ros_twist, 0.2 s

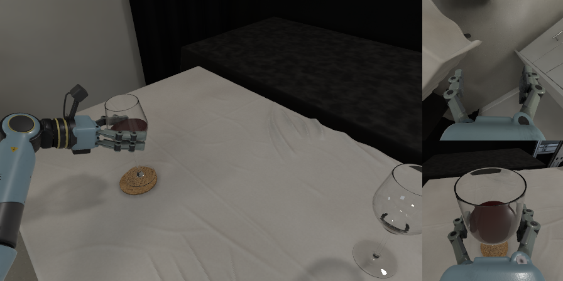R 389 -465 164, 58 -73 -35, -78 -62 0, 90. L 497 241 69, -2 0 -100, 0 100 0, 104. Camera -158 -711 569, 78 9 -62, 8 -100 -4

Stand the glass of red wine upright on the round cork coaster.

right_twist: {linear: {x: -0.004, y: 0.011, z: -0.012}, angular: {x: 0.00, y: 0.00, z: 0.00}}
right_gripper: {position: 0.075}
left_twist: {linear: {x: 0.000, y: 0.000, z: 0.000}, angular: {x: 0.00, y: 0.00, z: 0.00}}
left_gripper: {position: 0.104}
